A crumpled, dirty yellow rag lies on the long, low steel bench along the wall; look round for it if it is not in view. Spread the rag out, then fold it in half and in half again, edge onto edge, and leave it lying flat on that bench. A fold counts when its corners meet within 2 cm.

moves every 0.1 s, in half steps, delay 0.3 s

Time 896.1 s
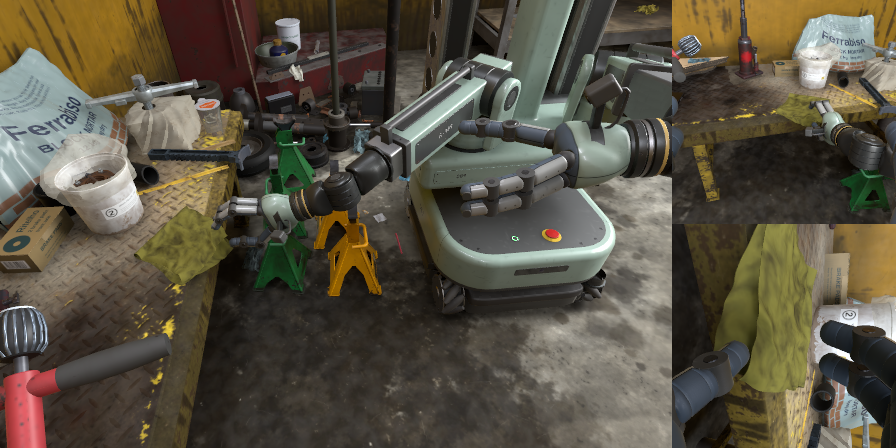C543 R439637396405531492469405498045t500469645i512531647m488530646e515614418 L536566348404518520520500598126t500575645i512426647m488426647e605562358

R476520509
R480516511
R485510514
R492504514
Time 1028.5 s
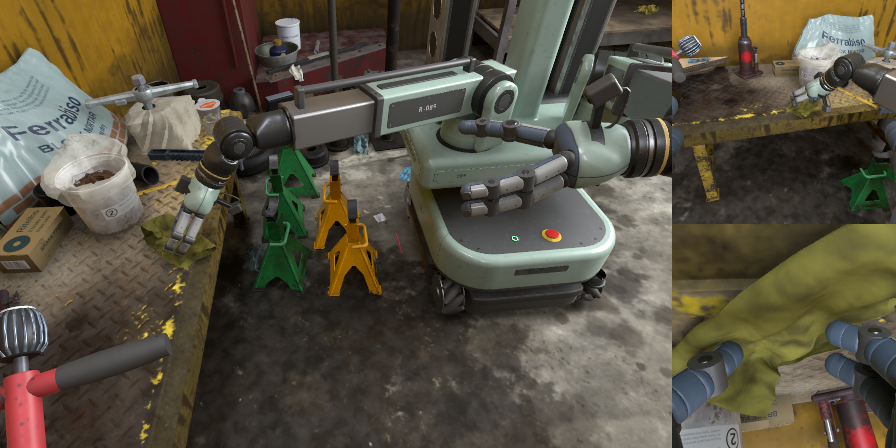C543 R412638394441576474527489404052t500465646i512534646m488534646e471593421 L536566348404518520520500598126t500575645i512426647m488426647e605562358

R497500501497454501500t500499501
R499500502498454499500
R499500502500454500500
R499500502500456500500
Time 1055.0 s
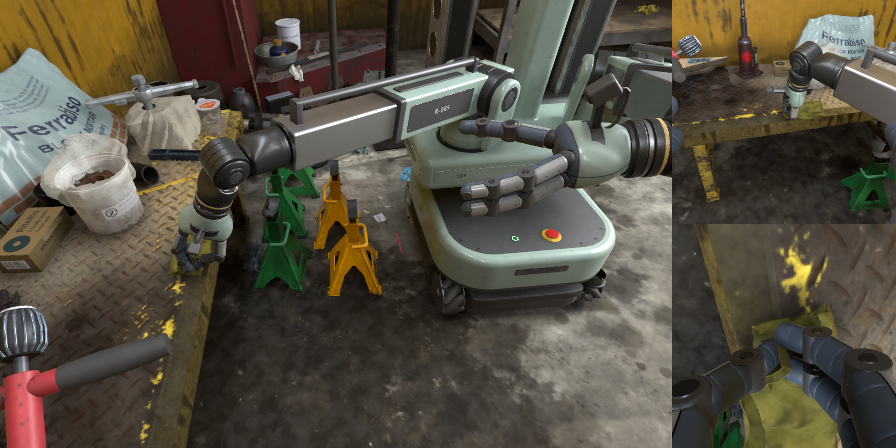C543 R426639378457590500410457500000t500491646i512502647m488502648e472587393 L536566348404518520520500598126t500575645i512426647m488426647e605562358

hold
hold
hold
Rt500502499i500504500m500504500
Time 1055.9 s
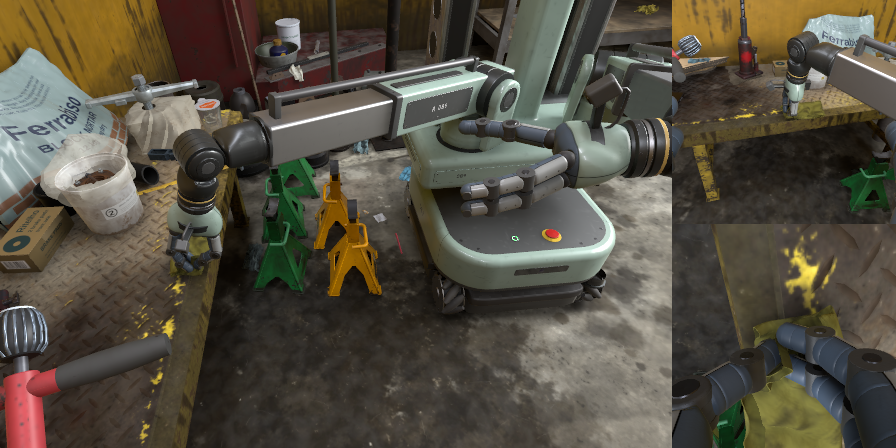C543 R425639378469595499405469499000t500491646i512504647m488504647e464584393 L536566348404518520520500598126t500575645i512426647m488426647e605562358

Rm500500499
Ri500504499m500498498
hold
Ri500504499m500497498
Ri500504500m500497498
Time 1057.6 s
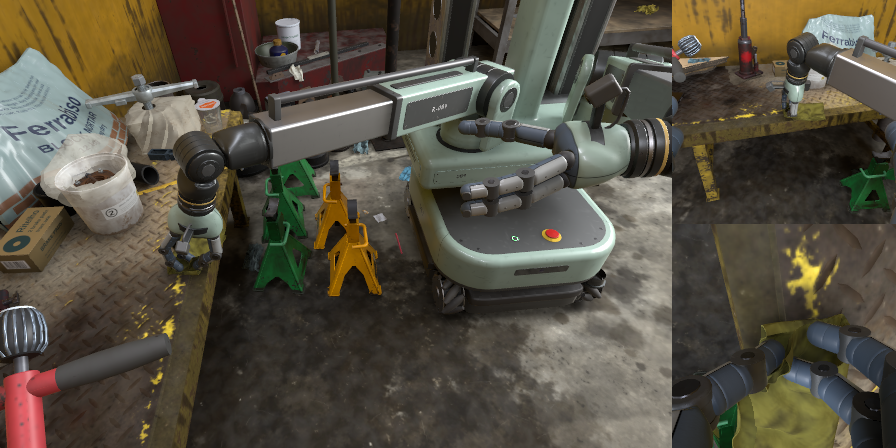C543 R425639378469595499405469499005t500492645i512523647m488505644e464584393 L536566348404518520520500598126t500575645i512426647m488426647e605562358

hold
hold
hold
Ri500508501
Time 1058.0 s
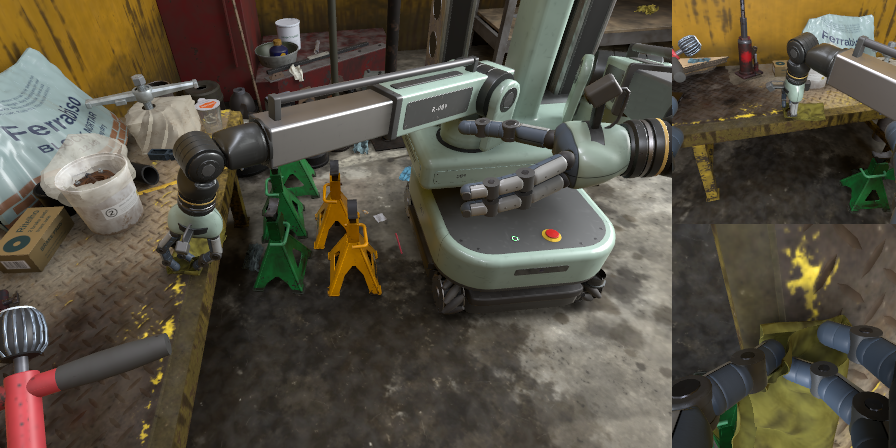C543 R425639378469595499405469499008t500492645i512530646m488505644e464584393 L536566348404518520520500598126t500575645i512426647m488426647e605562358

hold
Ri500508501
Ri500508500
Ri500507500
Ri500506500
Ri500505500
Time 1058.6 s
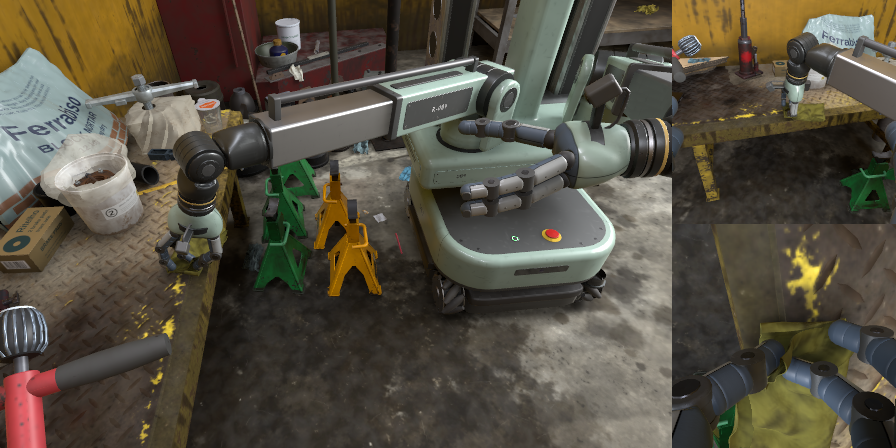C543 R425639378469595499405469499012t500492645i512537647m488505644e464584393 L536566348404518520520500598126t500575645i512426647m488426647e605562358

hold
hold
R500498500500500493500
R498498499500500484500
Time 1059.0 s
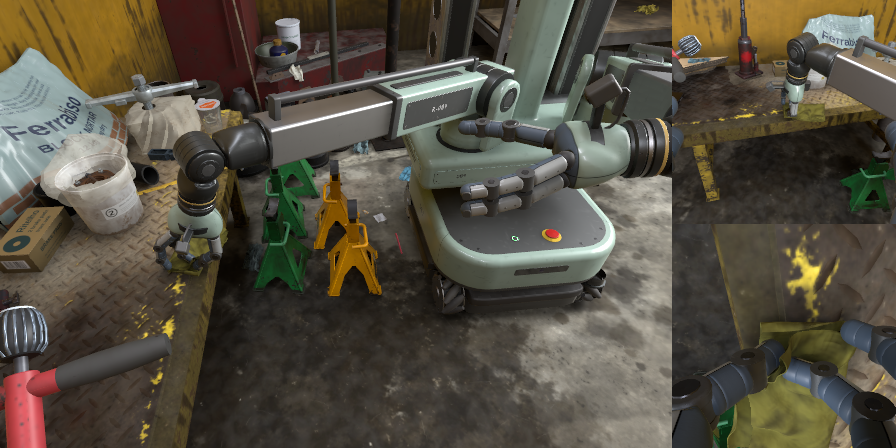C543 R425640378469595499405469499016t500492645i512545647m488505644e464584393 L536566348404518520520500598126t500575645i512426647m488426647e605562358

R497498501500500479500
R497498501501500478500
R497498501500500479500
R498498499500500479500
R500498500499500486500
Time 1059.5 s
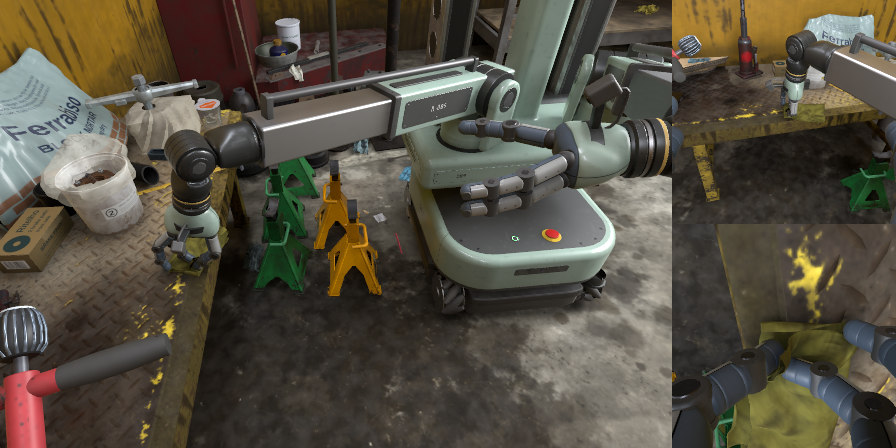C543 R425640378476597499403476499016t500492645i512545647m488505644e460584392 L536566348404518520520500598126t500575645i512426647m488426647e605562358

hold
hold
hold
hold
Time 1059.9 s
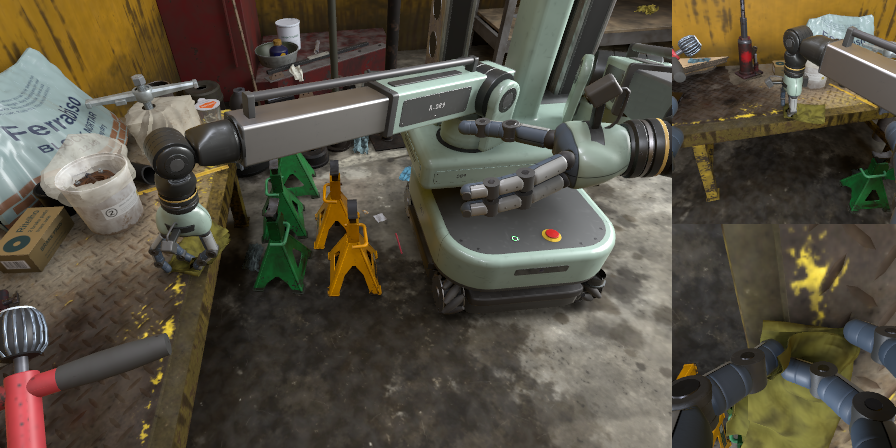C543 R425640378487599500401487499016t500492645i512545647m488505644e454582392 L536566348404518520520500598126t500575645i512426647m488426647e605562358

hold
R500498500499500509500
R503498499501500519500
R504498500499500525500
R504498500500500528500
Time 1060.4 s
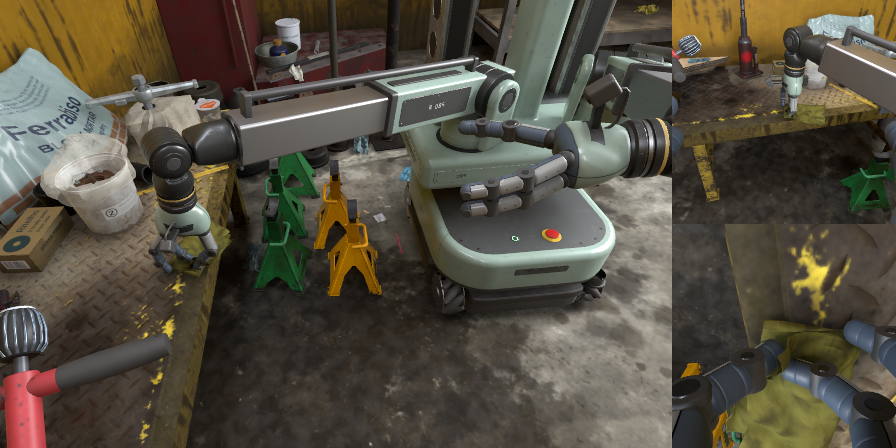C543 R425640378488599499401488499016t500492645i512545647m488504644e453582392 L536566348404518520520500598126t500575645i512426647m488426647e605562358

R504500500500500528500
R505500499501498526500
R504500500501492519500
R503498502498484511500
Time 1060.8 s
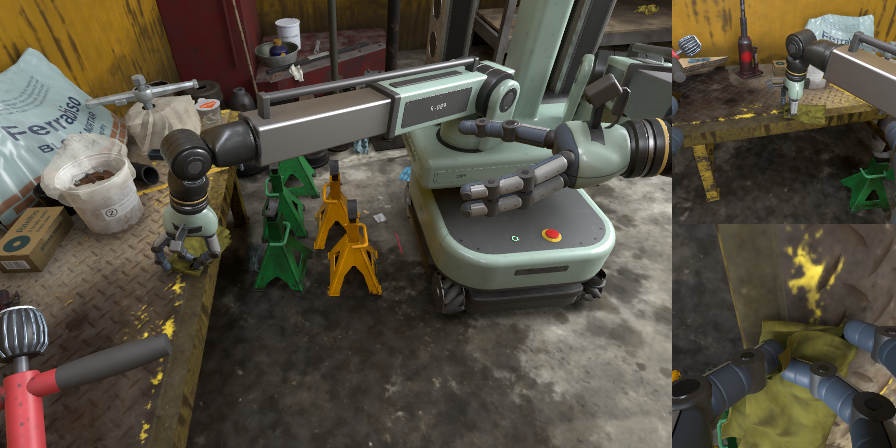C543 R425640378474597499403474499016t500491645i512545647m488504644e460583393 L536566348404518520520500598126t500575645i512426647m488426647e605562358

R503498502500478504500
R502498504499476502500
R501498503500474500500
R502498504500474500500
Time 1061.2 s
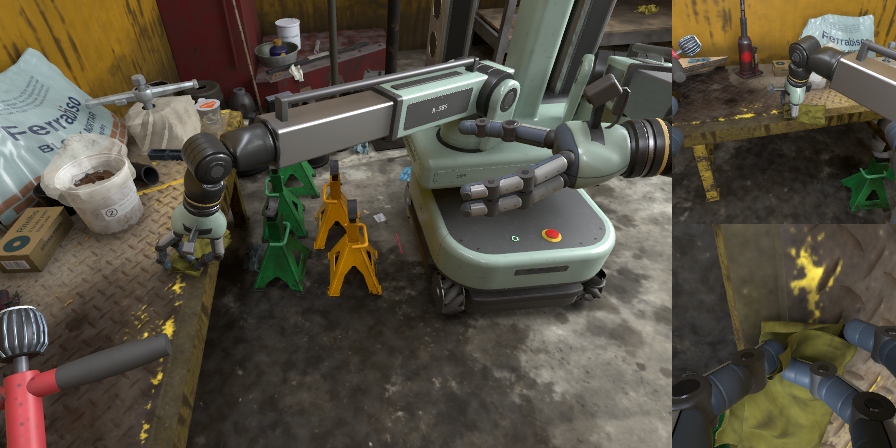C543 R426640378465594498407465494016t500491645i512545647m488504644e467586394 L536566348404518520520500598126t500575645i512426647m488426647e605562358

R502498504500474500500
R502498504500474500500
R502498504500474500500
R502498504500474500500
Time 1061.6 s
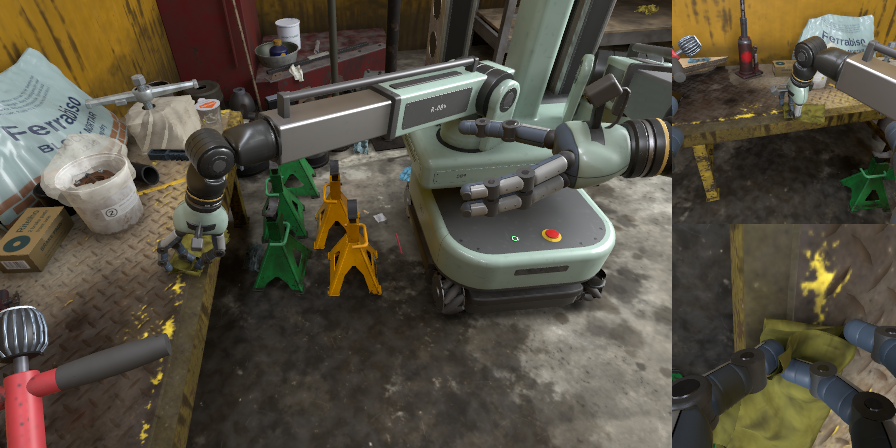C543 R426640378465594492409465480016t500491645i512545647m488504644e467586397 L536566348404518520520500598126t500575645i512426647m488426647e605562358

R502498504500474500500
R501498503498476499500
R501498503499482502500
hold
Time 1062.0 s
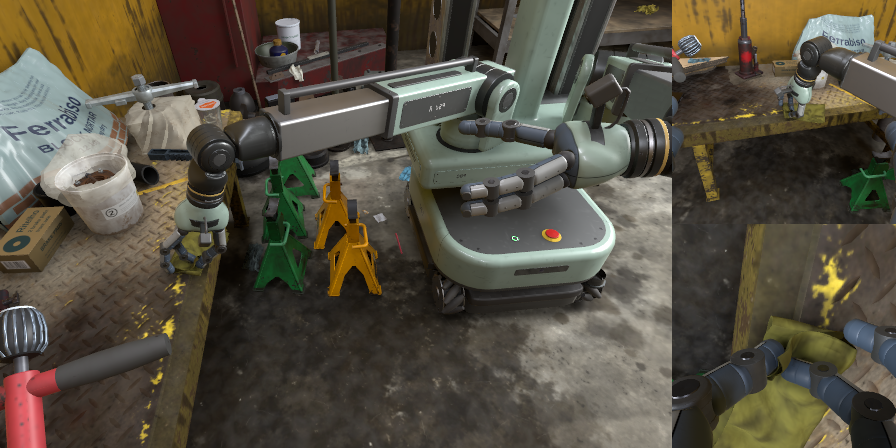C543 R426640379467594487413465466016t500491645i512545647m488504644e467586400 L536566348404518520520500598126t500575645i512426647m488426647e605562358

R502498501500496500500
hold
hold
hold
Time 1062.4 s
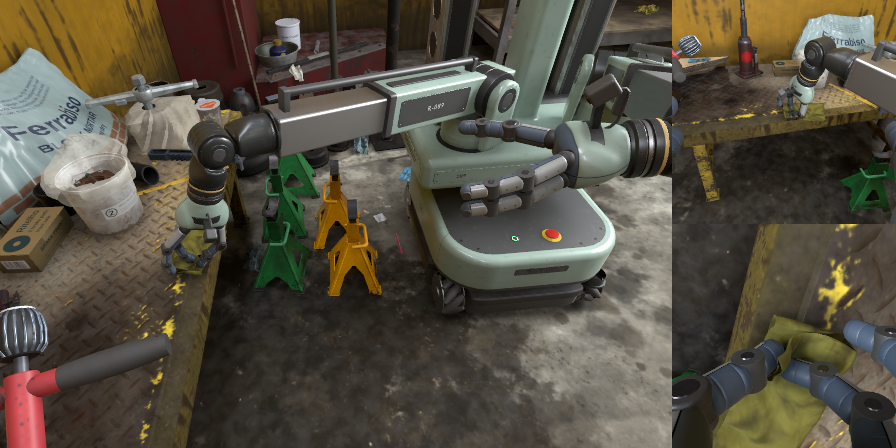C543 R426640379468593484417464458016t500491645i512545647m488504644e467586402 L536566348404518520520500598126t500575645i512426647m488426647e605562358

hold
R500498500488504497500
R499496502475506495500
R498496503466508491500
R500496504464508490500
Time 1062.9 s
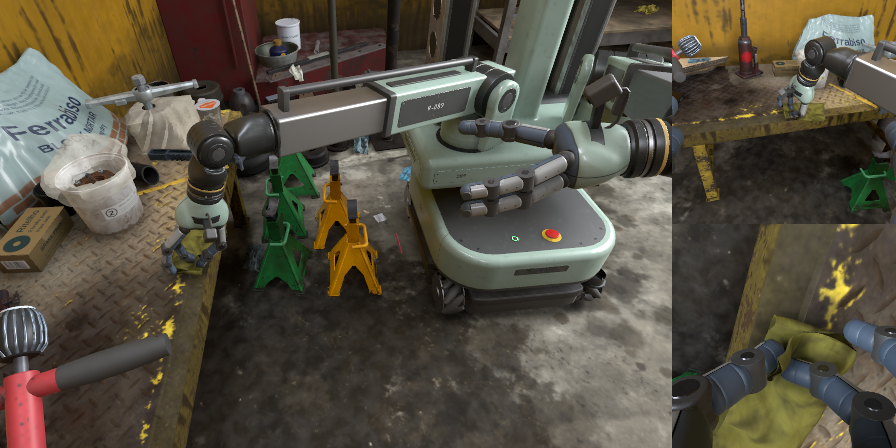C543 R426640379469593484416465458016t500491645i512545647m488504644e467586402 L536566348404518520520500598126t500575645i512426647m488426647e605562358

R500496504462508489500
R500496504462508489500
R498496503462508489500
R497496505462510489500
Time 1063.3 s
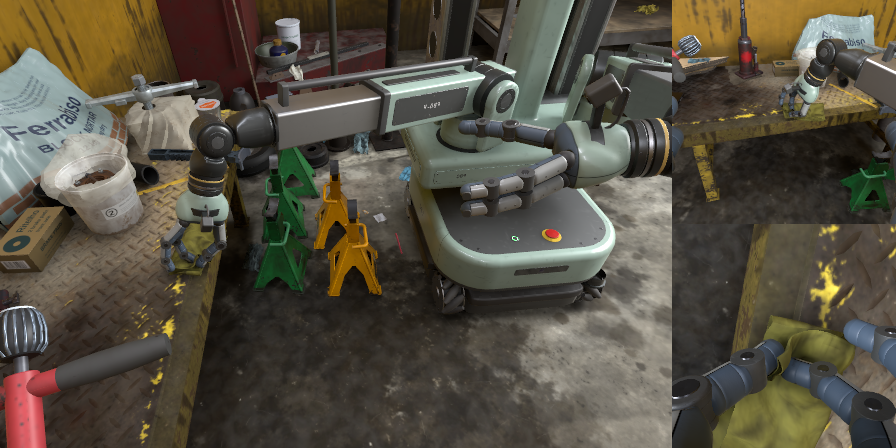C543 R426639379472590468413462469016t500491645i512545647m488504644e465587410 L536566348404518520520500598126t500575645i512426647m488426647e605562358

R498496503461510491500
R500496504464510490500
R499498502474518494500
R500498500483528497500
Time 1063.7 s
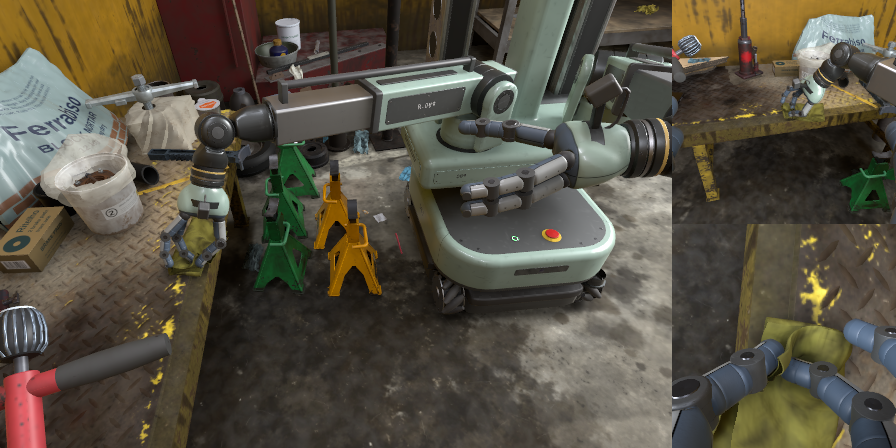C543 R426639379475583450409462482016t500491645i512545647m488504644e464590419 L536566348404518520520500598126t500575645i512426647m488426647e605562358

R500498496493536500500
R500498496496540500500
R500498496497540501500
R500498496497542501500
